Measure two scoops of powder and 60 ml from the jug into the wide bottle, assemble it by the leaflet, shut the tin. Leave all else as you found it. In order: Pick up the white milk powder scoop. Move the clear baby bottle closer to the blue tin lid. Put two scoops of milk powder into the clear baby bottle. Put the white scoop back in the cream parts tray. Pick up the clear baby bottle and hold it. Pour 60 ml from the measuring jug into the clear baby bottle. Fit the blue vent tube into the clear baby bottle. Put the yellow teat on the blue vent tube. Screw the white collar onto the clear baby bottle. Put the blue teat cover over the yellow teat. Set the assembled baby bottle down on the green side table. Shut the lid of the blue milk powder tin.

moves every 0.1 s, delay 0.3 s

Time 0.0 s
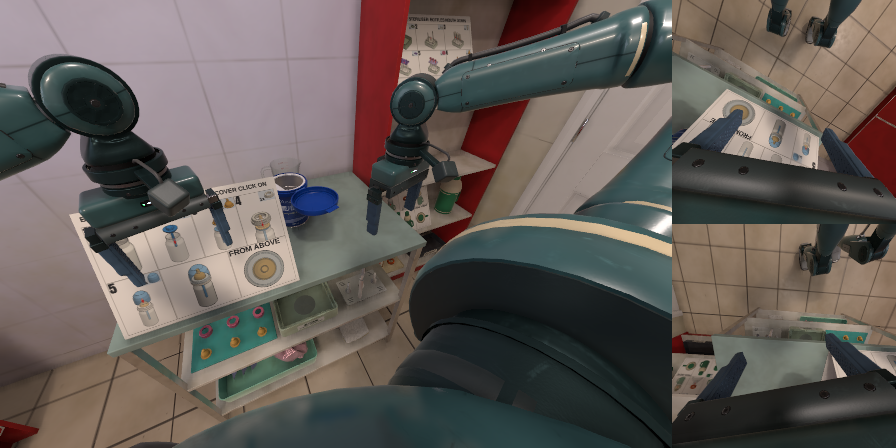C539 R531576341500600500424500435110e595499306 L446568307501600500424501435110e402532249 E459539

hold
E507500
E526501
E554503
E586504
E615505
E639506
E656507
E664508
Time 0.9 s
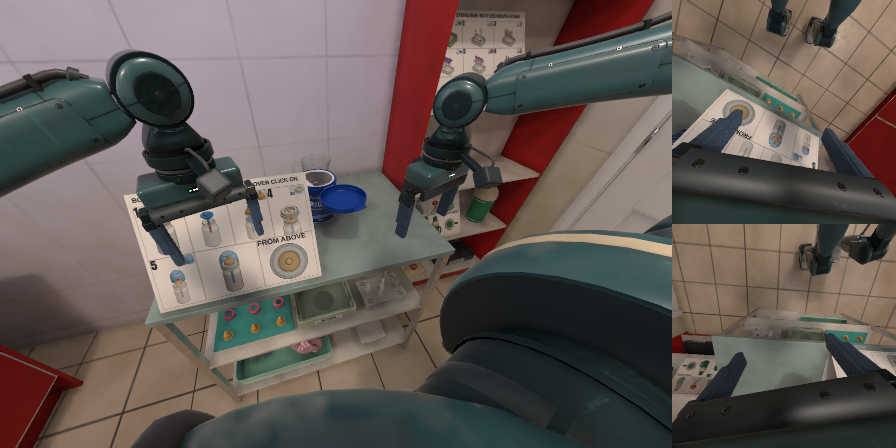C540 R551575334500600500414500450110e608499288 L461568316501600500414501449110e407532267 E469540

E664508
E655507
E638506
E615505
E585504
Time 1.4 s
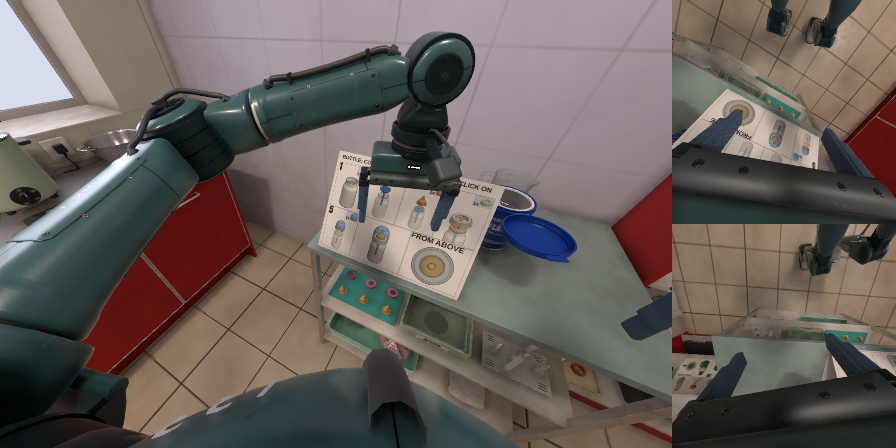C542 R612575267500600500404500527110e618499194 L537567319500600500404501527110e465531324 E516542

E551502
hold
hold
hold
hold
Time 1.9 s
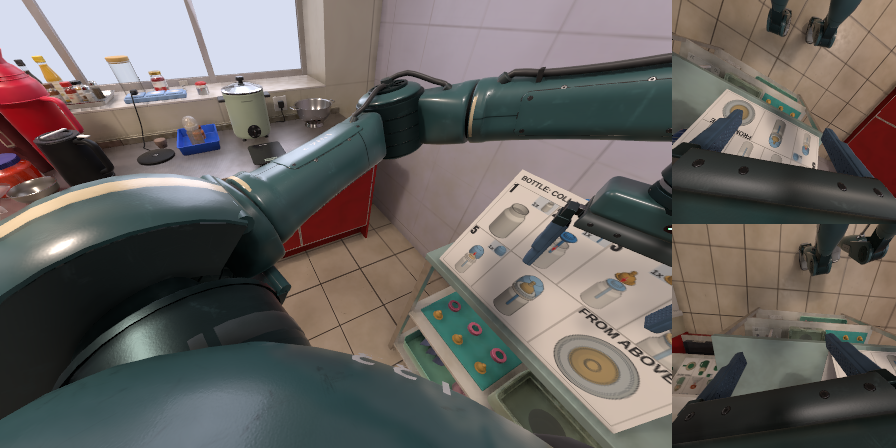C543 R616574202500600500434500575110e582498138 L580567287500600499433501574110e522530330 E548543

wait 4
B500502498
B500503496
B499505495
B499506494
B499507492
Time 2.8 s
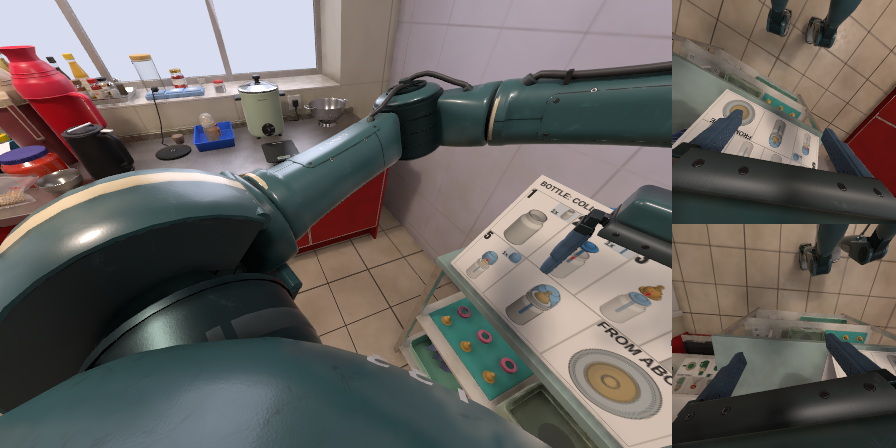C543 R614574196500600500438500578110e577498134 L583567283500600499437501578110e527530329 E551544

B499508490
B499509489
B499511488
B499512486
B499513485
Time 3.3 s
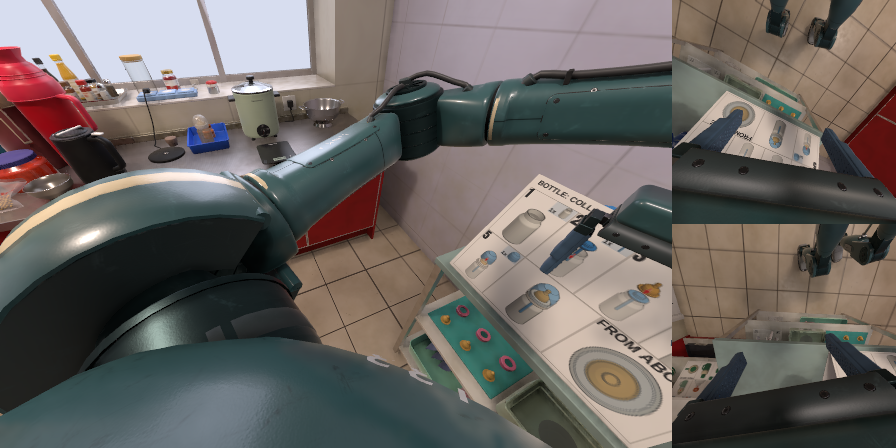C543 R614574196500600500438500578110e577498134 L583567283500600499437501578110e527530329 E551544

B498515483
B498516482
B498517480
B498518479
B498520478
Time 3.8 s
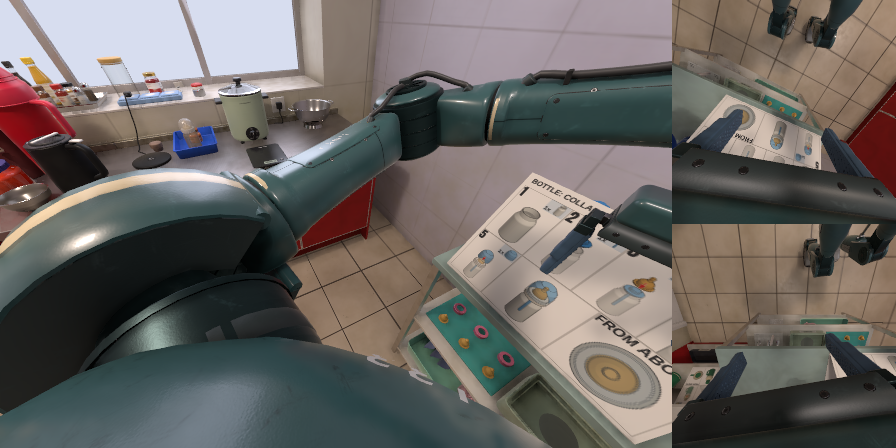C543 R614574196500600500438500578110e577498134 L583567283500600499437501578110e527530329 E551544

B498521476
B498522475
B498523474
B498524472
B497525471
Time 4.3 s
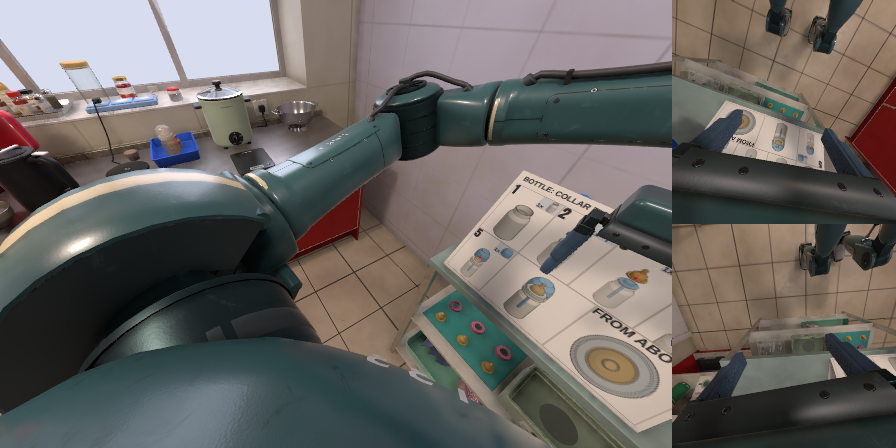C543 R614574196500600500438500578110e577498134 L583567283500600499437501578110e527530329 E551544

B497526470
B497527469
B498528468
B498529467
B497530466
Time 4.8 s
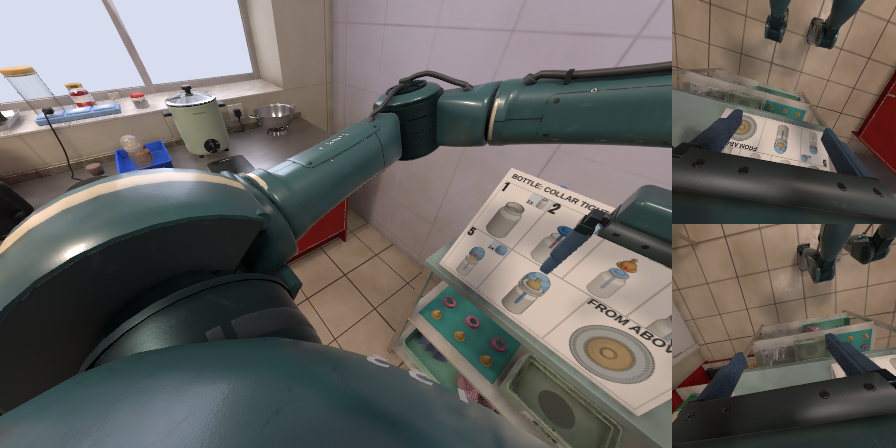C543 R614574196500600500438500578110e577498134 L583567283500600499437501578110e527530329 E551544

B497531465
B497533463
B497533462
B497534461
B497534461
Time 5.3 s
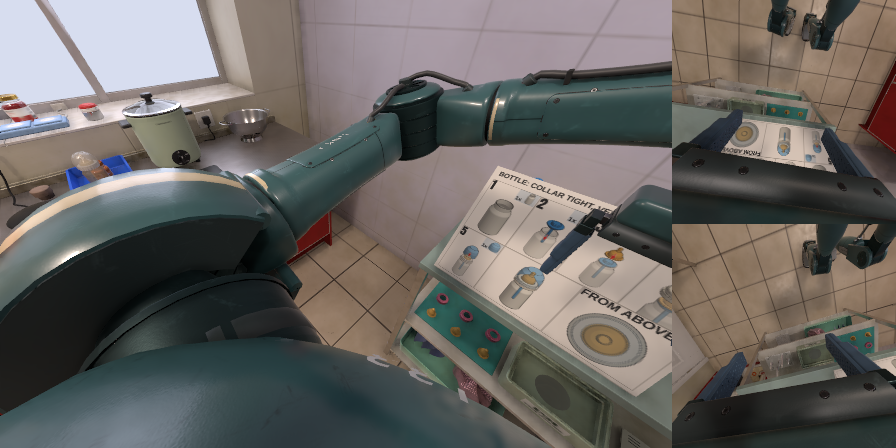C543 R614574196500600500438500578110e577498134 L583567283500600499437500578110e527530329 E551544

B497535460
B497536459
B497537458
B497538457
B497538457
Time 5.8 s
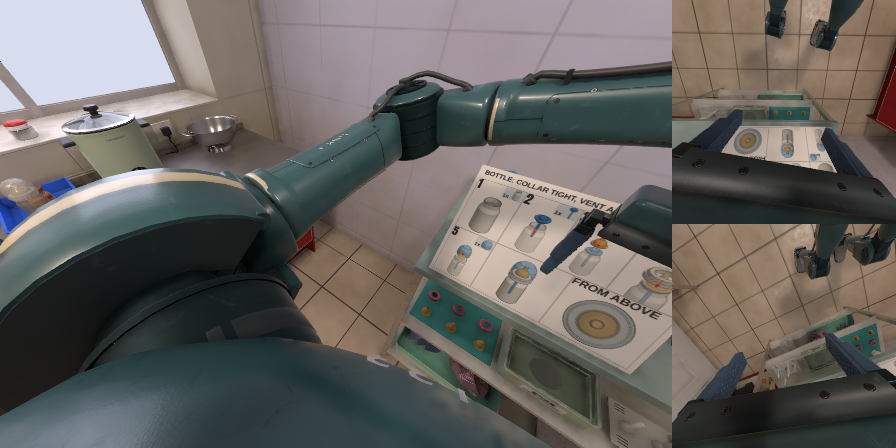C543 R614574196500600500438500578110e577498134 L583567283500600499437500578110e527530329 E551544

B497538456
B497539455
B497539455
B496540455
B496541454
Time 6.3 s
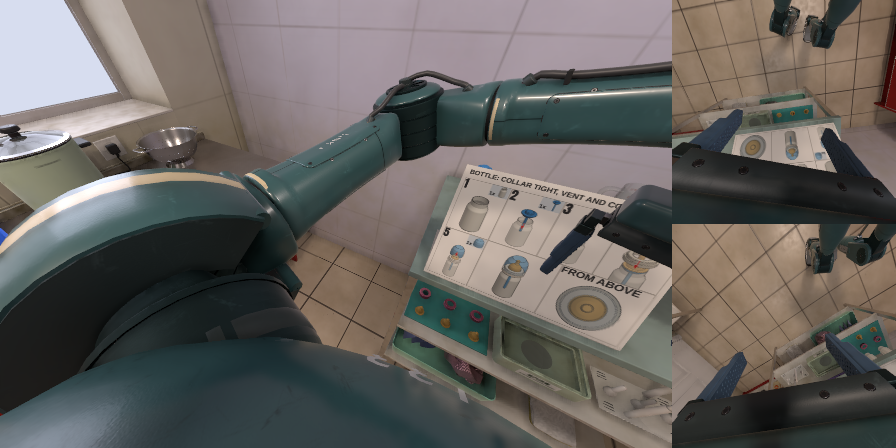C543 R614574196500600500438500578110e574498134 L583567283500600499437501578110e528530329 E551544

B497541453
B497541452
B497542452
B497542452
B497542452
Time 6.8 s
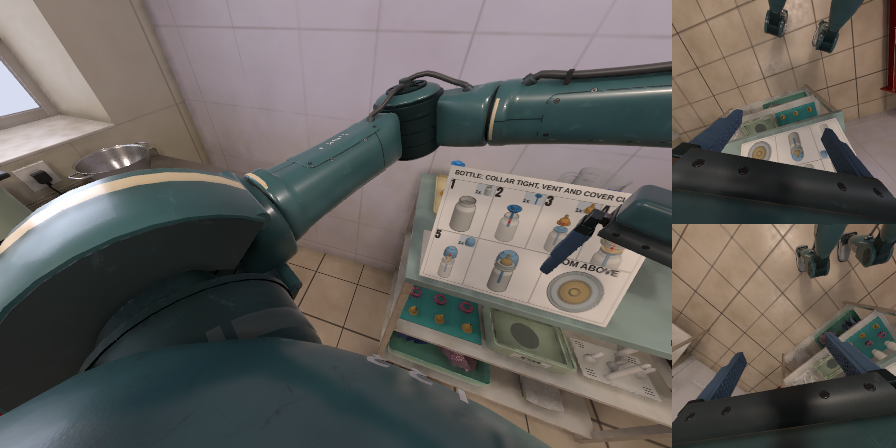C543 R614574196500600500438500578110e577498134 L583567283500600499437501578110e528530329 E551544

B496542452
B496543452
B496543451
B497543451
B497543451
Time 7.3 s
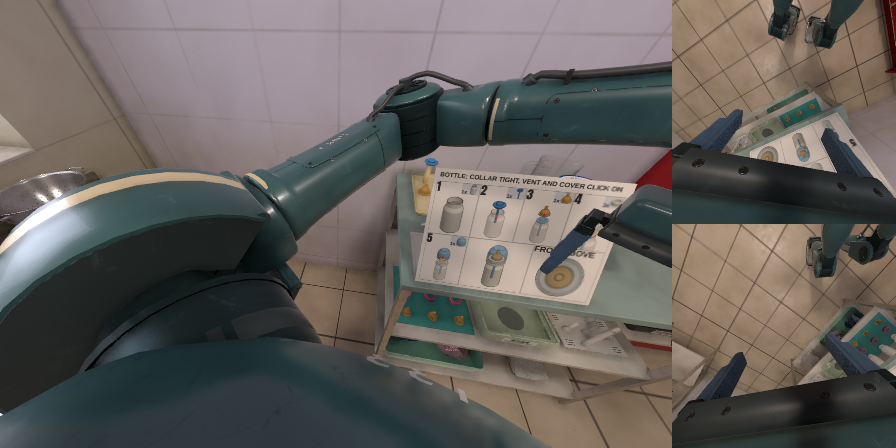C543 R614574196500600500438500578110e577498133 L583567283500600499437501578110e527530328 E551544

B497543451
B497543451
B497542451
B496542452
B496542452
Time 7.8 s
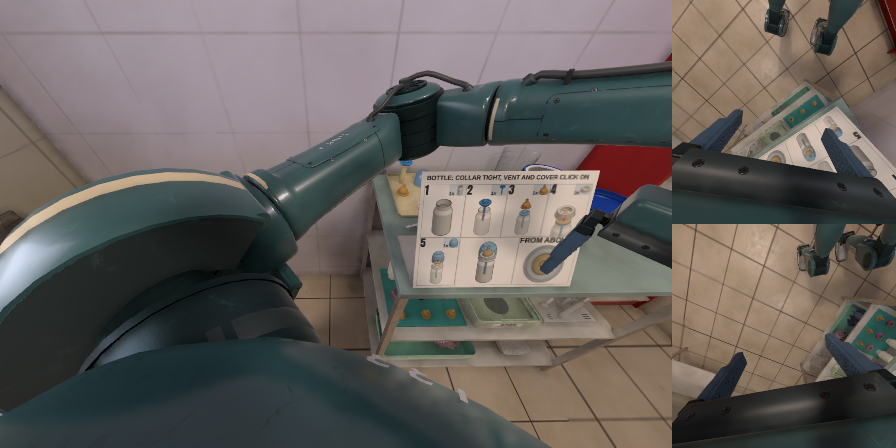C543 R614574196500600500438500578110e577498134 L583567283500600499437500578110e527530329 E551544

B497542453
B497542452
B497541453
B497541453
B497541453
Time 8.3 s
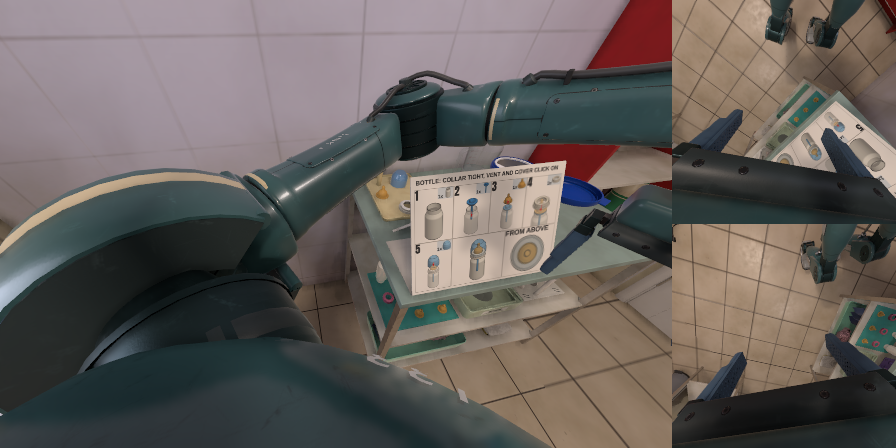C543 R614574196500600500438500578110e577498134 L583567283500600499437501578110e528530329 E551544

B496541453
B496540455
B497539455
B497538456
B497538456
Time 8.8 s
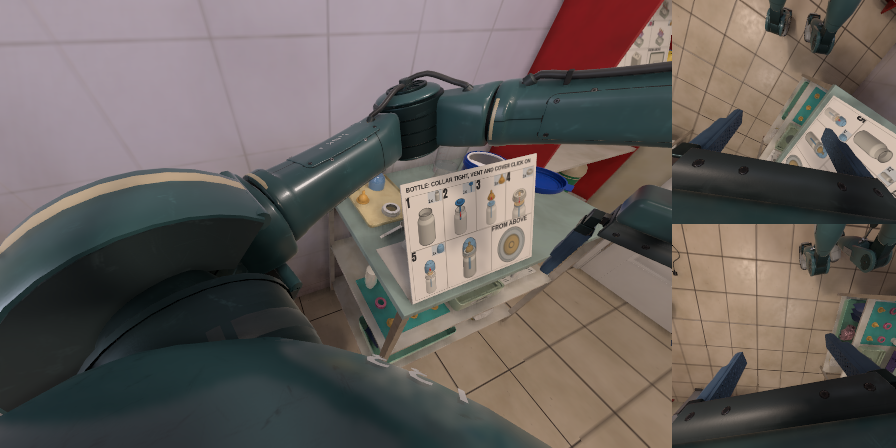C543 R614574196500600500438500578110e577498133 L583567283500600499437501578110e527530328 E551544

B497538457
B497537458
B497536459
B497535460
B497535460
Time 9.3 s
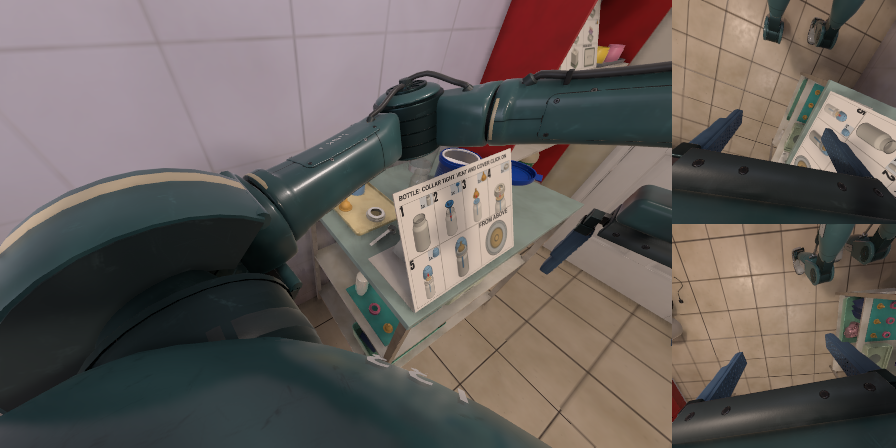C543 R614574196500600500438500578110e577498134 L583567283500600499437500578110e527530329 E551544

B497534461
B497533462
B497532463
B497531464
B497531465
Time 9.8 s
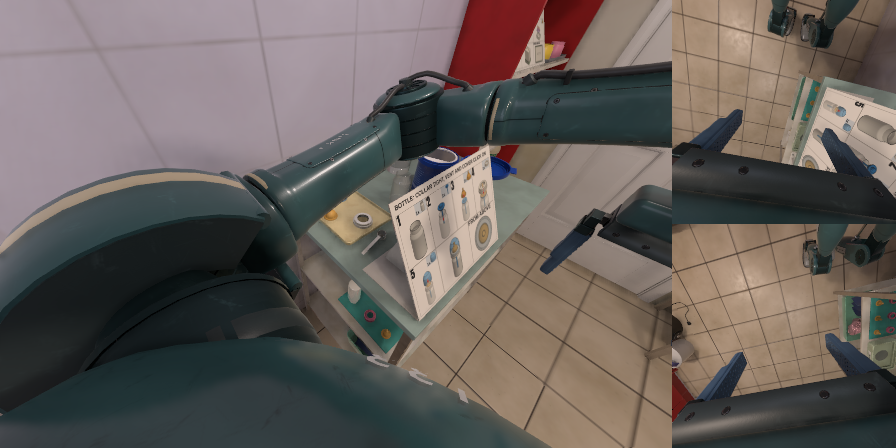C543 R614574196500600500438500578110e577498133 L583567283500600499437501578110e528530328 E551544

B497530466
B497529468
B498527469
B498526470
B498525471
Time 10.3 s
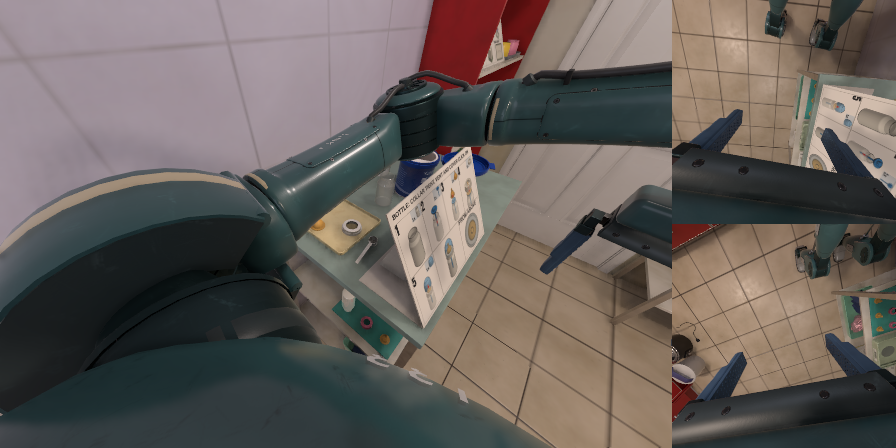C543 R614574196500600500438500578110e575498134 L583567283500600499437501578110e528530329 E551544

B497525472
B497524473
B498522474
B498521476
B498520478
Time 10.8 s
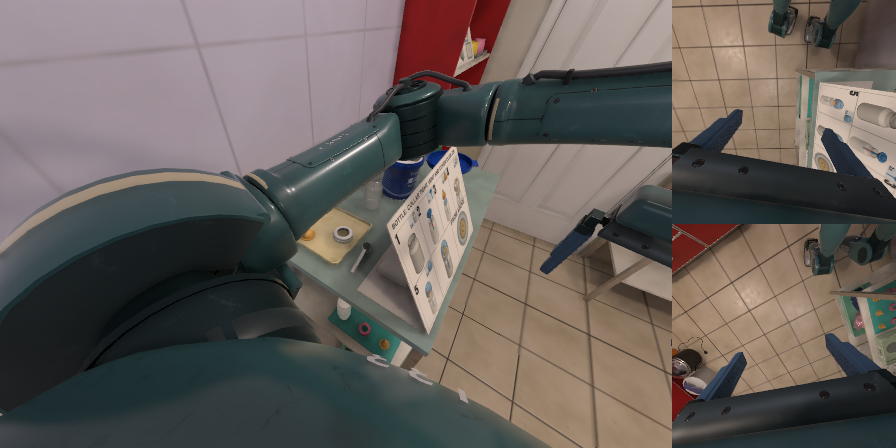C543 R614574196500600500438500578110e575498134 L583567283500600499437501578110e527530329 E551544

B498519479
B498517480
B498516481
B498515483
B499514484
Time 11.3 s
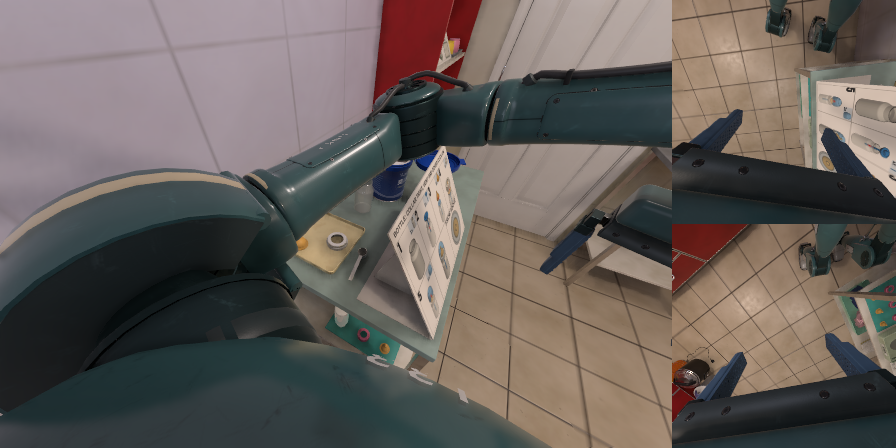C543 R614574196500600500438500578110e576498134 L583567283500600499437501578110e528530329 E551544

B499512486
B499511487
B499510489
B499509490
B499507492
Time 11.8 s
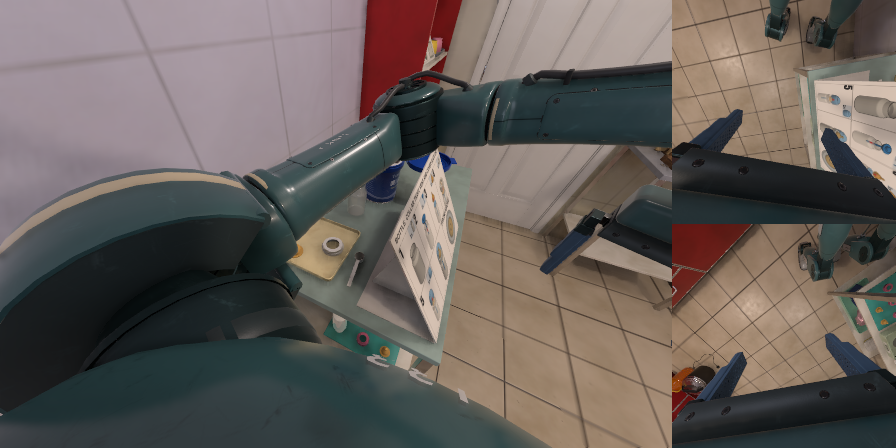C543 R614574196500600500438500578110e577498133 L583567283500600499437501578110e528530328 E551544

B499506493
B499505494
B500503496
B500502498
hold
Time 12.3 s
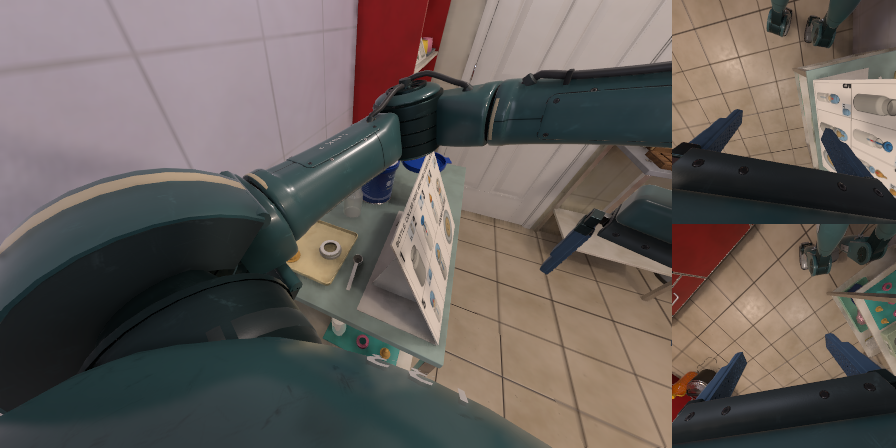C543 R614574196500600500438500578110e577498134 L583567283500600499437501578110e527530329 E551544

hold
hold
B500498503
B500494511
B501487522
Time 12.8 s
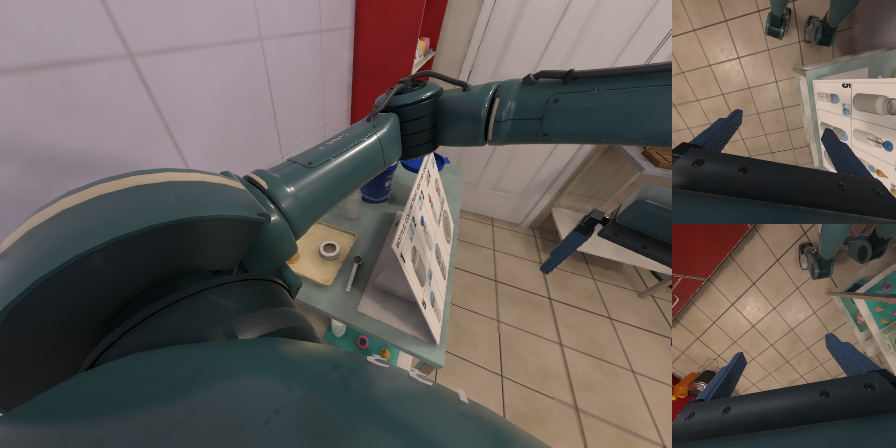C543 R614574196500600500438500578110e577498134 L583567283500600499437501578110e527530329 E551544

B501481533
B502475542
B502471550
B503467556
B503465559
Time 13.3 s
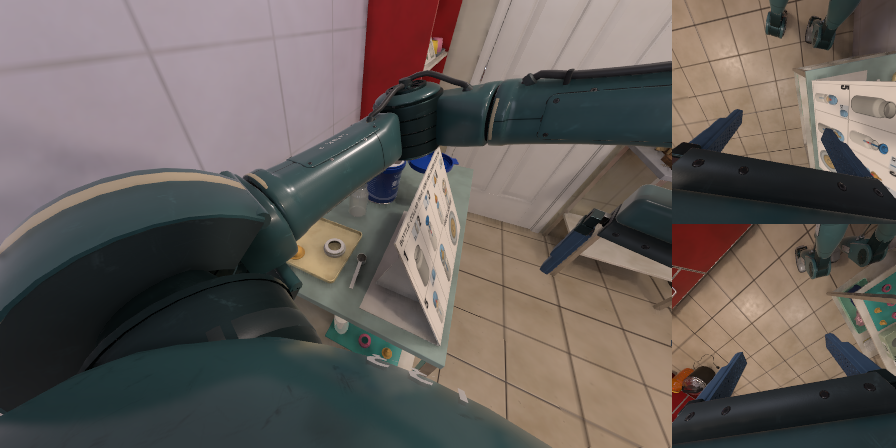C543 R614574196500600500438500578110e579498134 L583567283500600499437501578110e527530328 E551544

B503465560
B503466559
B503467556
B503470551
B502474544
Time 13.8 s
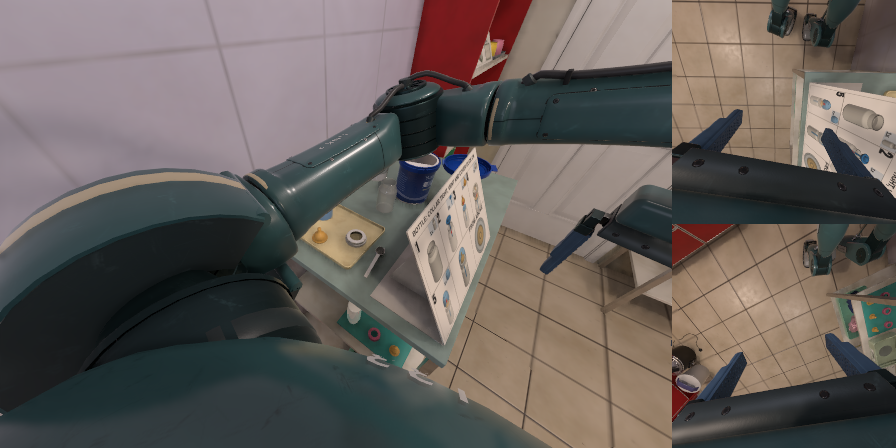C543 R614574196500600500438500578110e577498134 L583567283500600499437501578110e527530329 E551544

B501479536
B501485526
B500492514
hold
hold
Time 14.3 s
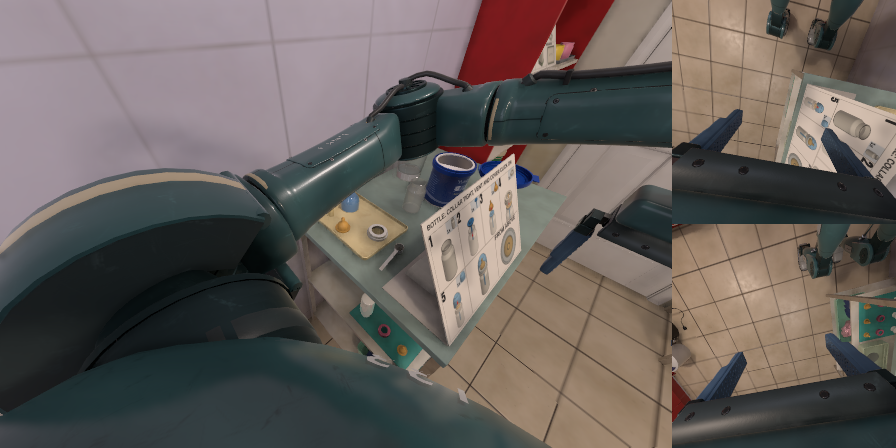C543 R614574196500600500438500578110e578498134 L583567283500600499437501578110e527530328 E551544

hold
hold
hold
hold
L495500512499500495460e485494514
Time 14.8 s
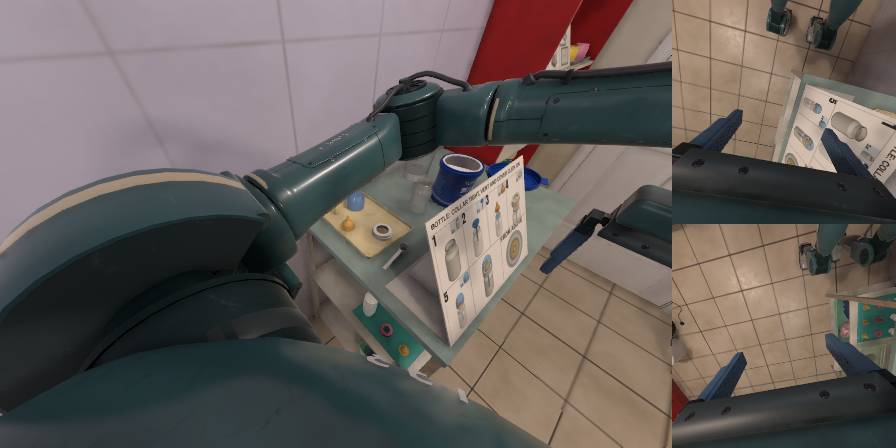C543 R614574196500600500438500578110e577498134 L583567283500600499437501578110e528530329 E551544

L489500526498499490460e468494529
L482498539498498487460e454500538
L478496545497499487460e448509538
L477493547497499488460e444510534
L476492547497499490460
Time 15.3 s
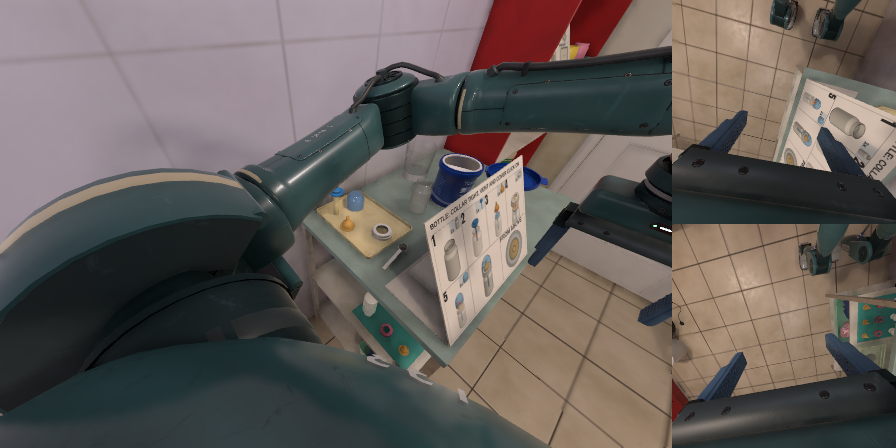C543 R614574196500600500438500578110e577498134 L580567290510600498437508577093e521529334 E551544

L474492547497499492460
L473493547498499495500
L472495548498499497500
L473498547497499499500
L473501547497499501500
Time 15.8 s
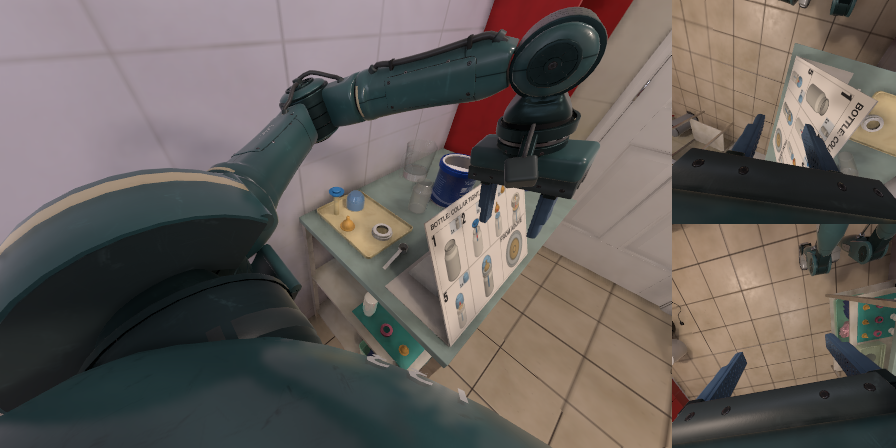C543 R614574196500600500438500578110e577498134 L569564312528596494438523575052e492534351 E551544

L473506548498499503500e467505501
L475515546498500506500e475504500
L478524543498500509500
L482535538498499512500
L487543531498499513500
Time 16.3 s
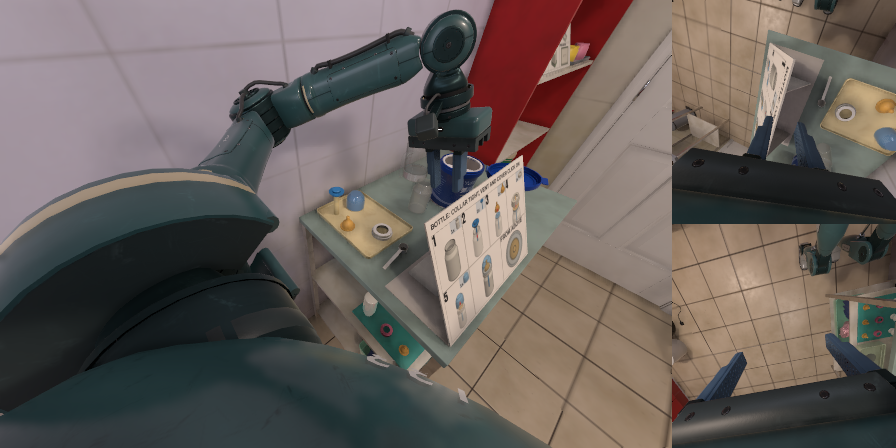C543 R614574196500600500438500578110e577498134 L553564340528595490437527573030e470538354 E551544

L493550522498499513500
L499553514499499513500
L504554507500499512500
L506555503500499511500e525513499
L508554501500500510500
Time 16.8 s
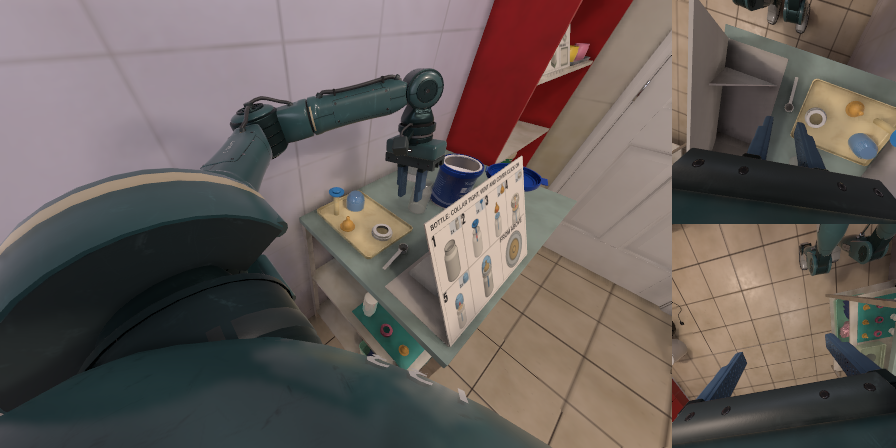C543 R614574196500600500438500578110e577498134 L545586356507599485432516571030e468544354 E551544

L509552499500500509500
L507545498500500508500
L506535499500499506500
L503519500500499503500
L501507499500500501500
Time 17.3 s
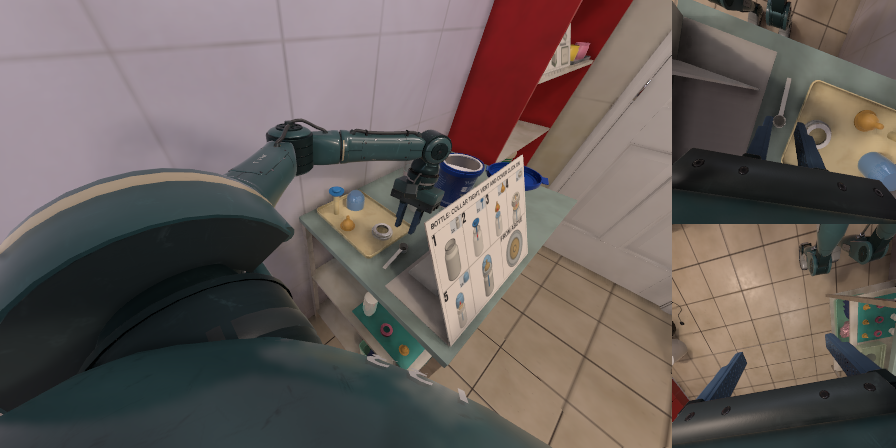C543 R614574196500600500438500578110e577498134 L549614357488598484430503571030e481552353 E551544

hold
L500499500
hold
hold
hold
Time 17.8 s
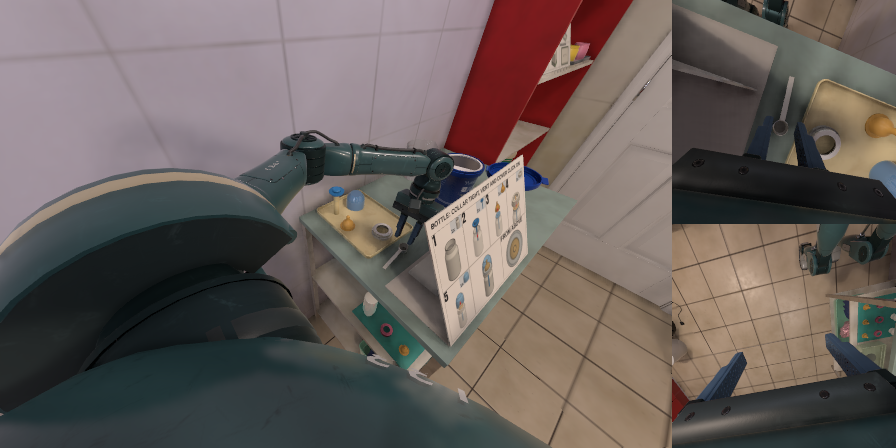C543 R614574196500600500438500578110e577498134 L550621357484597484429500571030e487556351 E551544

L500499501
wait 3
L500506499500500500493
L499512498
L497517497
L497520497
L497522496
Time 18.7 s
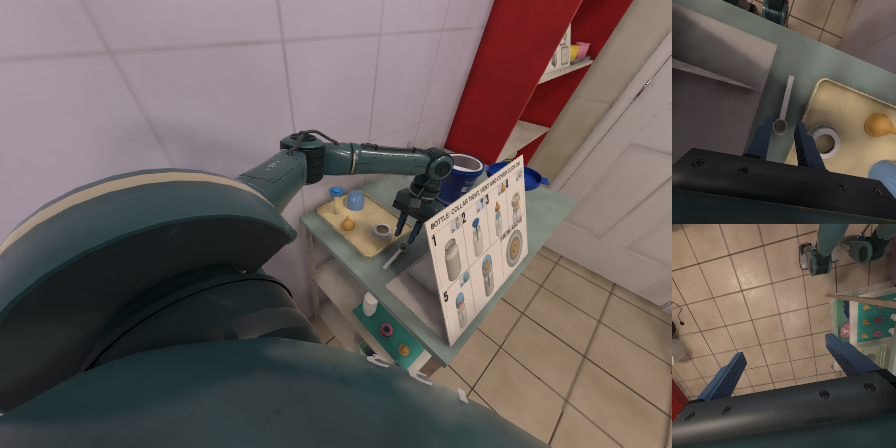C543 R614574196500600500438500578110e577498134 L550621357484597484429500571029e486556351 E551544

L497522496500501500500
L497519497
L498514498
L499508498
hold
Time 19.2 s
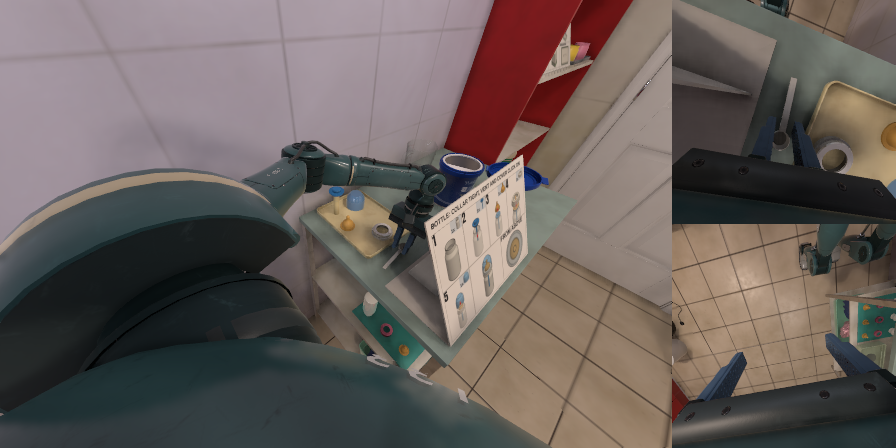C543 R614574196500600500438500578110e577498134 L548630356484597484429500571023e486561350 E551544

hold
hold
L500500500500500500492
hold
hold
L500500500500500500493
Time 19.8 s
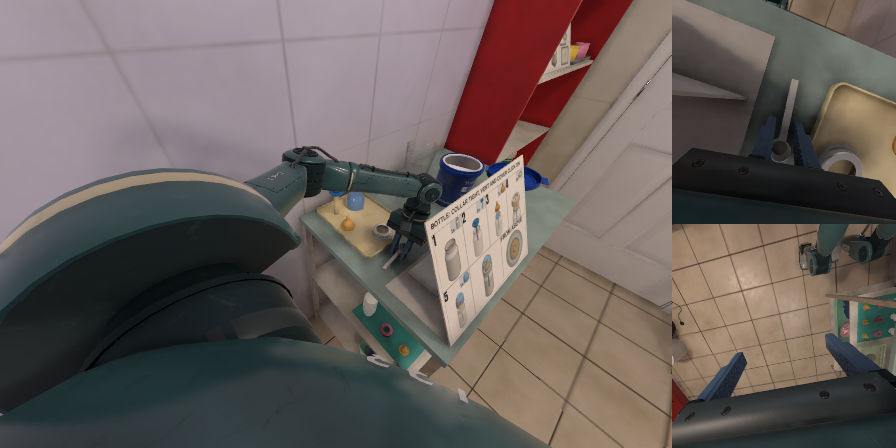C543 R614574196500600500438500578110e577498134 L547635355484597484430500571023e486563350 E551544

hold
L500500500500500500496
hold
hold
hold
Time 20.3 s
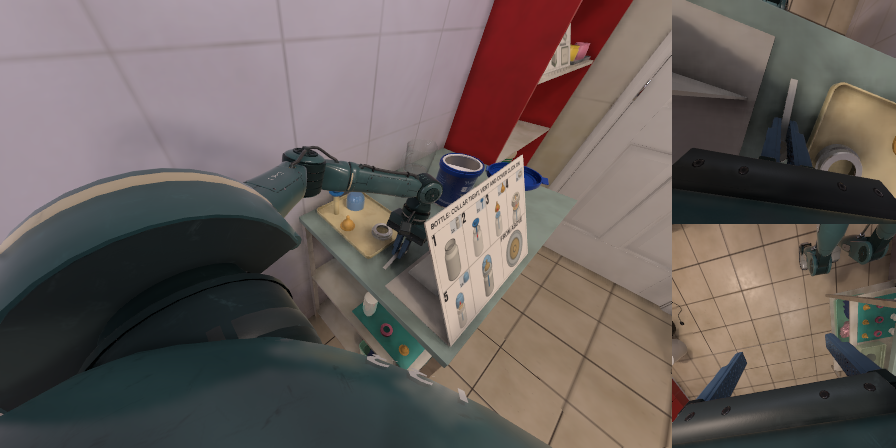C543 R614574196500600500438500578110e577498134 L547635355484597484430500571009e486563350 E551544

hold
R498497513508502502460 L500486500e498492502
R495493528516504504460 L500470501e495485504
R493489541523506506460 L499456501499499497500e488479507
R492487548528508508460 L497449501497497495500
R493485550530509510460 L496445502496496493500
R493485549529510512460 L496444502496495492500
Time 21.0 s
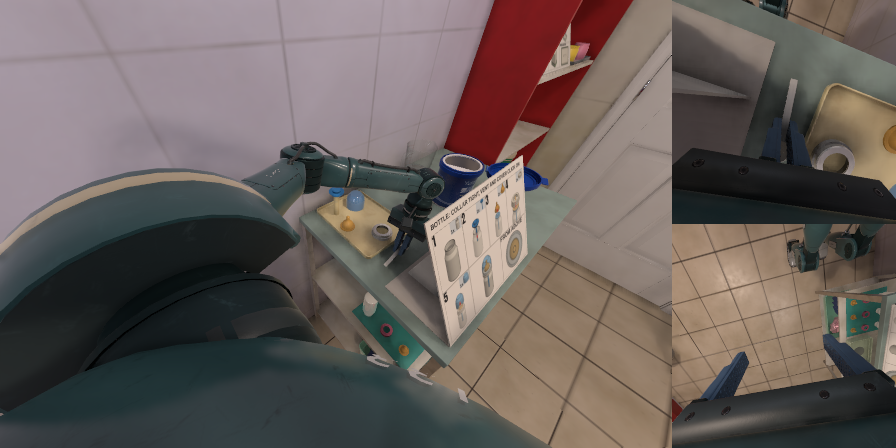C543 R613573202497599511440489579099e578501132 L548630355484597484430500571009e485560351 E551544

R493485548528511514460 L497444501496494492500
R492484547526512516467e514528498 L499443499496494491500
R492483547524513519500e517528502 L503443496495493491500
R493485544522513520500 L505446494495492491500
R495487537517510519500 L507454493495493492500
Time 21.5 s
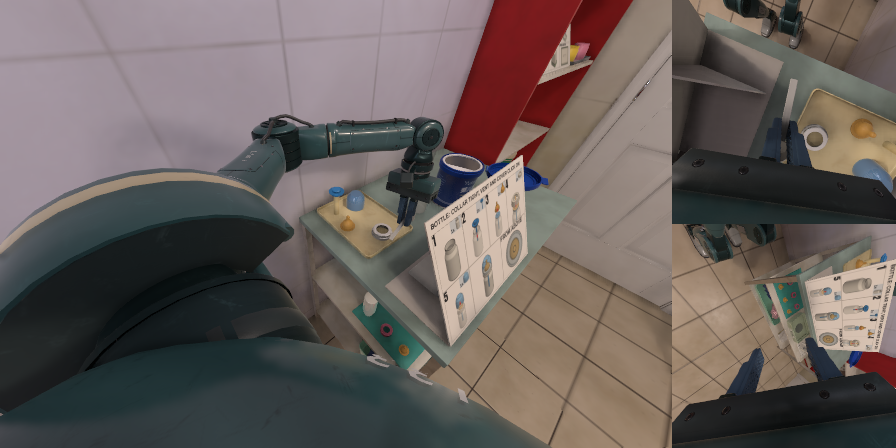C543 R609565227486579560461440570054e584517127 L546601356498598478425513565009e474550354 E551544

R496490528512508516500e521555509 L508463493496494493500e497488500
R498491525510508515500e519570514 L509469494496494494500
R497489529511508518500e518566522 L512465491496492494500
R495487536511509523500 L518457486494490493500
R494486541510509528500 L524452480493488492500
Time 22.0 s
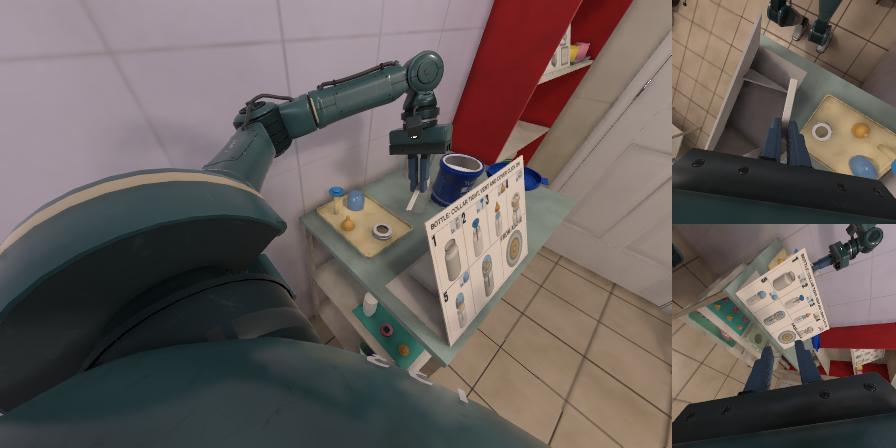C543 R606558247480550584496413550030e594537129 L548576353515595472421529555009e469542354 E551544

R494485542508508531500 L528455477493486493500
R495486542506507532500 L533461474493484496500
R496487541504507532500 L537466471493484498500
R496487542501506533500 L540473469494483500500e530482494
R495487542499505533500 L541480468495482502500
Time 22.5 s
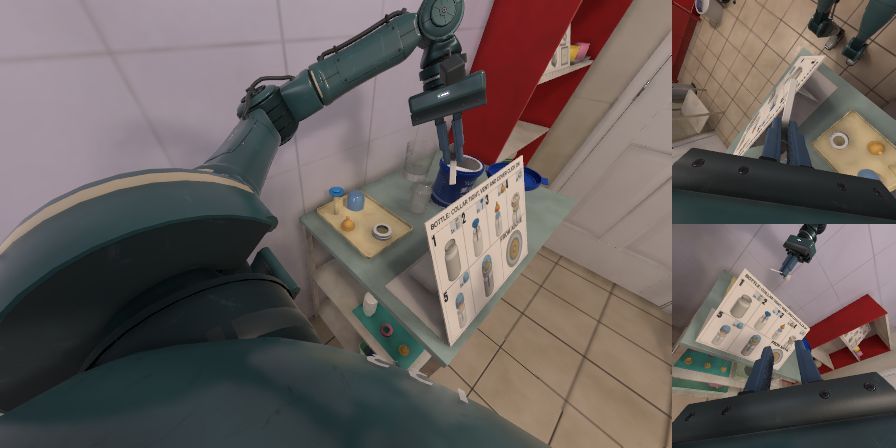C543 R603551267479522595544415530030e604564145 L559553345534588467417545533009e474537354 E551544

R495488540499504530500 L543489467497481505500
R497491533499503525500 L543499467498480508500
R499494522499502518500 L540504470499481509500
R501498509 L532508476500485508500
L520508484500490506500
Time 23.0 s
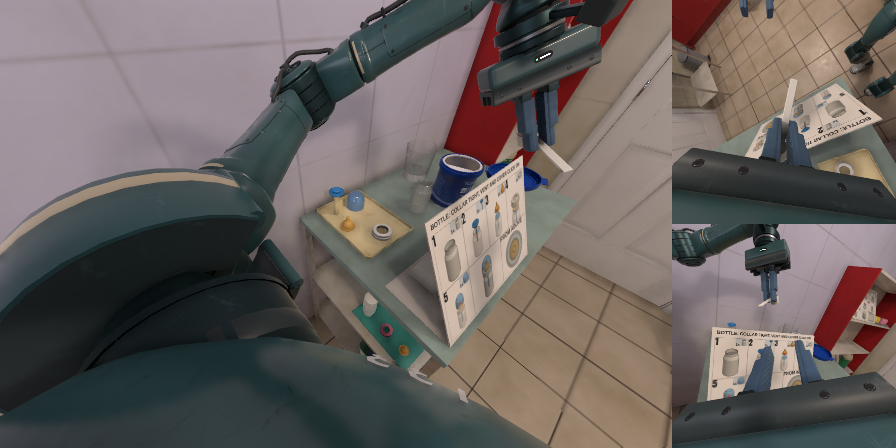C543 R600544290479508597586453522030e612570167 L580540328542586471410544501009e492528350 E551544

L509504493500495502500
hold
L499500501500500500500
hold
hold
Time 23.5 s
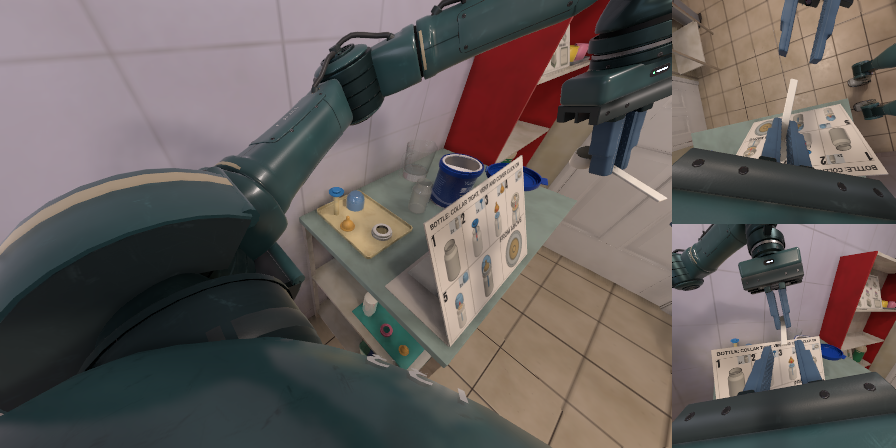C543 R599542296479505598592467521030e613571174 L595543318537591479408533479009e508523342 E551544

hold
R499501506500500500493
R498502512
R497502519499501500500
R496502522
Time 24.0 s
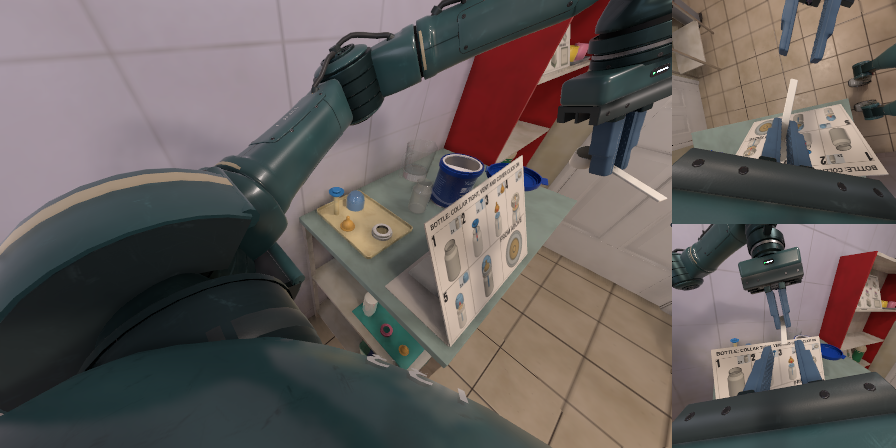C543 R599542296480505598592467521030e613571174 L595543318537591479408533479009e508523342 E551544

R496501520
R497502515
R499501508
hold
hold
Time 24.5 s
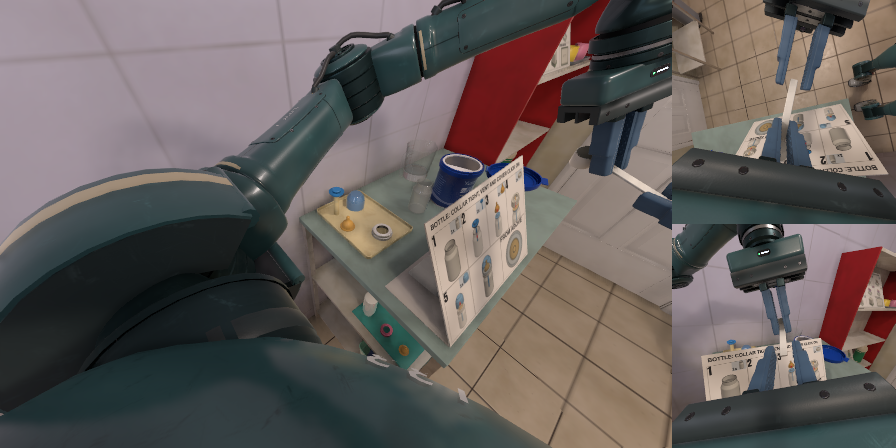C543 R597543305480506598592467521023e614572183 L595543318537591479408533479009e508523342 E551544

R500500500500500500492
hold
hold
R500500500500500500493
hold
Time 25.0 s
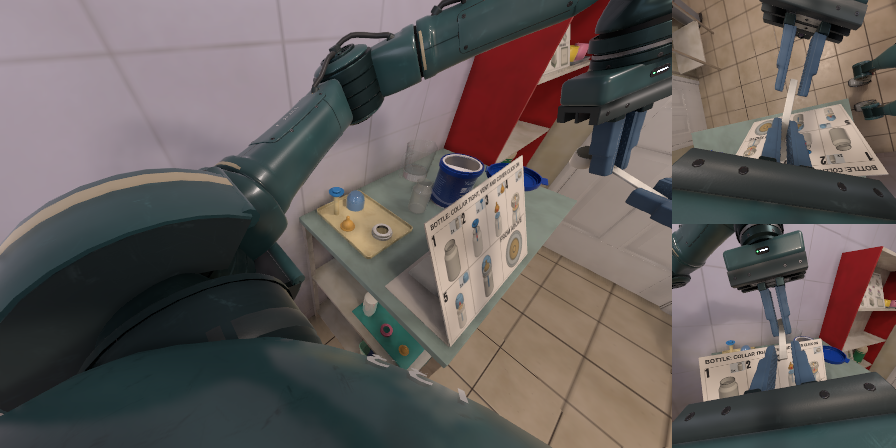C543 R597544307480506598592467521021e614573185 L595543318537591479408533479009e508523342 E551544

R501500500500500500496
hold
R501500500500500500497
R501500500500500500497
R501500500500500500497
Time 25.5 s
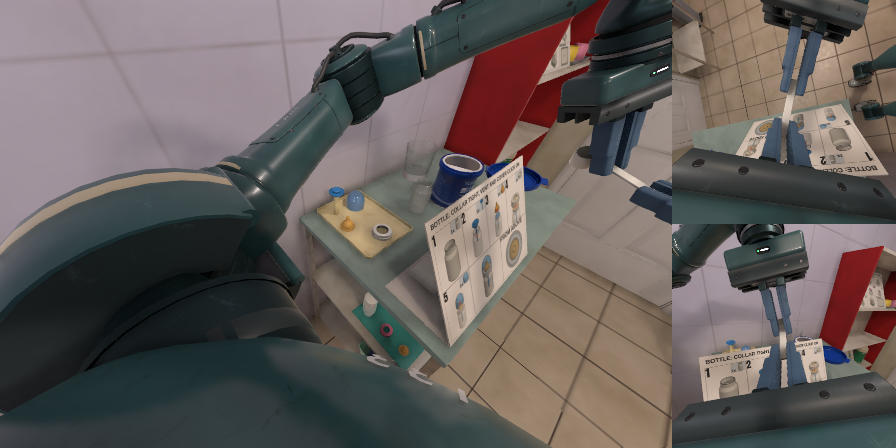C543 R597544307480506598592467521009e614573185 L595543318537591479408533479009e508523342 E551544

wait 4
L499500500500501500519
hold
L500500500500500500500
R499500500
hold
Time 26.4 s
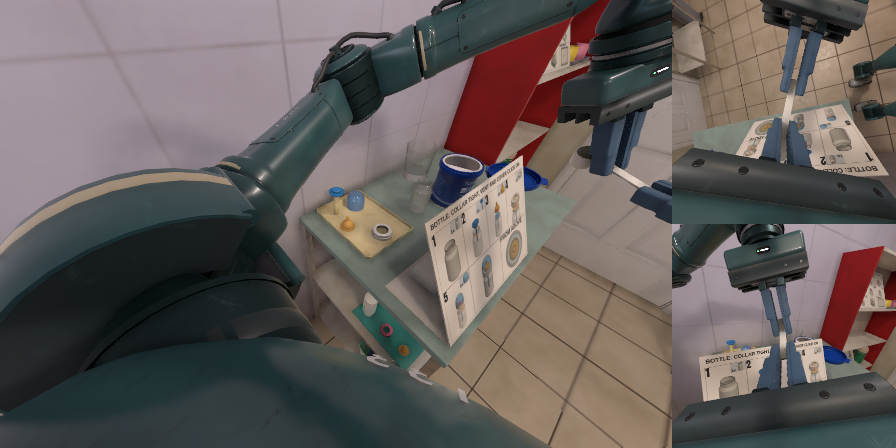C543 R597544307480506598592467521009e614573185 L595543318537591479408533479009e508523342 E551544

hold
L497494502
L492482504e495488499
L486477513504504500500
L481482525510510499500
